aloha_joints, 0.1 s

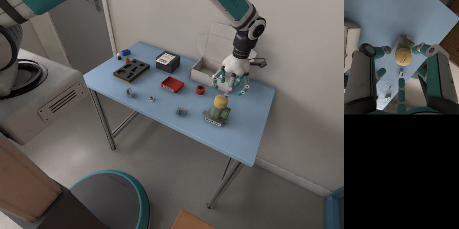R joints 41 60 66 0 54 169, 573 -443 191, 0 0 -100, -87 50 0, 85, tips 0 -50 147, 48 -16 147, 30 41 147, -30 41 147, -48 -16 147. Torso joints 835. Base. Camera -86 -473 667, 62 27 -74, 44 -89 5
[0.713, 1.039, 1.152, 0.003, 0.950, 2.949, 0.54, 0.000, -0.050, 0.147, 0.048, -0.016, 0.147, 0.030, 0.041, 0.147, -0.030, 0.041, 0.147, -0.048, -0.016, 0.147, 0.835, 0.000, 0.000, 0.000]

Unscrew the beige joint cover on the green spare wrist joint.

[0.713, 1.036, 1.212, 0.003, 0.893, 2.949, 0.48, 0.000, -0.045, 0.147, 0.043, -0.014, 0.147, 0.027, 0.037, 0.147, -0.027, 0.037, 0.147, -0.043, -0.014, 0.147, 0.835, 0.000, 0.000, 0.000]
